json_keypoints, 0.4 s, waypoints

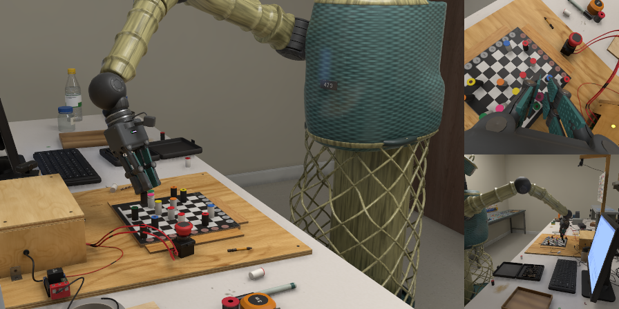R 921 -25 108, -5 49 -87, 100 10 0, 16. Camera 1755 967 562, -72 -63 -29, -66 75 1
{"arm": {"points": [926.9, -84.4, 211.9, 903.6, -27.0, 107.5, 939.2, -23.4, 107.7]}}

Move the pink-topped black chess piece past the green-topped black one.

{"arm": {"points": [911.2, -135.9, 215.5, 899.1, -75.4, 111.4, 931.0, -77.7, 111.3]}}
